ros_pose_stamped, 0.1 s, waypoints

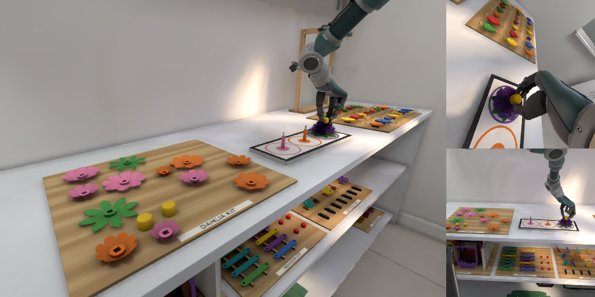R 264 -700 78, -1 1 -100, -52 -86 0, 19, tips 13 28 124, 23 63 125, 6 61 125, -10 43 57, -21 42 51. Base. Camera 100 158 261, 54 -77 -35, -82 -57 -2
pose: {position: {x: 0.2638, y: -0.7003, z: 0.0777}, orientation: {x: -0.963, y: 0.269, z: 0.004, w: 0.001}}
gripper: {position: 0.0188}
thumb: {thumb_x: 0.0134, thumb_y: 0.0284, thumb_z: 0.1241}
index: {index_x: 0.0234, index_y: 0.0633, index_z: 0.1250}
middle: {middle_x: 0.0064, middle_y: 0.0611, middle_z: 0.1249}
ring: {ring_x: -0.0098, ring_y: 0.0431, ring_z: 0.0565}
little: {little_x: -0.0215, little_y: 0.0415, little_z: 0.0513}
base: {forward: 0.0000, left: 0.0000, turn_left: 0.000}

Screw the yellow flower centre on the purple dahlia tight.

pose: {position: {x: 0.2638, y: -0.7010, z: 0.0777}, orientation: {x: -0.949, y: 0.315, z: 0.002, w: -0.003}}
gripper: {position: 0.0040}
thumb: {thumb_x: 0.0179, thumb_y: 0.0369, thumb_z: 0.1223}
index: {index_x: 0.0229, index_y: 0.0596, index_z: 0.1240}
middle: {middle_x: 0.0065, middle_y: 0.0584, middle_z: 0.1244}
ring: {ring_x: -0.0099, ring_y: 0.0426, ring_z: 0.0570}
little: {little_x: -0.0211, little_y: 0.0415, little_z: 0.0513}
base: {forward: -0.0004, left: 0.0000, turn_left: -0.001}
